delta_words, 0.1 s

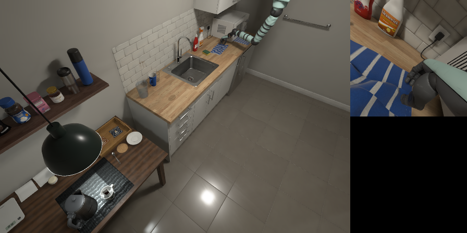R 676 1208 2373, -4 100 3, -75 -5 66, 30, tips 15 25 124, 22 69 125, 5 69 125, -13 70 122, -33 70 109. Base. Camera 1397, -1 77 64, 100 1 0

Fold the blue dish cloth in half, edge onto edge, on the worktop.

R right 2 up 16 near 6 tipaway 1 tipleft 1 open 1t500500500i500500500m500500500r500500500l500500500 B500500500
